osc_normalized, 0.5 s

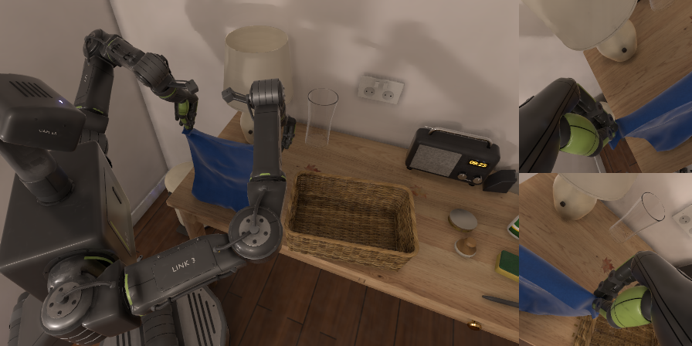R 510 80 282, -12 -13 -98, 66 73 -17, 0, tips 19 41 124, 23 56 127, 8 50 126, -13 47 122, -28 49 110. L 320 266 280, -13 -12 -98, -70 -69 18, 0, tips 14 -42 123, 22 -46 124, 2 -50 126, -13 -47 121, -28 -49 109. Camera 263 -506 863, 23 64 -73, 93 -36 -3

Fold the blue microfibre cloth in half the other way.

[0.244, 0.251, -0.232, 0.197, -0.194, 0.000, 0.99, 0.000, 0.000, 0.000, 0.000, 0.000, 0.000, 0.000, 0.000, 0.000, 0.000, 0.000, 0.000, 0.000, 0.000, 0.000, 0.246, 0.249, -0.232, 0.192, -0.199, -0.004, 1.00, 0.000, 0.000, 0.000, 0.000, 0.000, 0.000, 0.000, 0.000, 0.000, 0.000, 0.000, 0.000, 0.000, 0.000, 0.000]
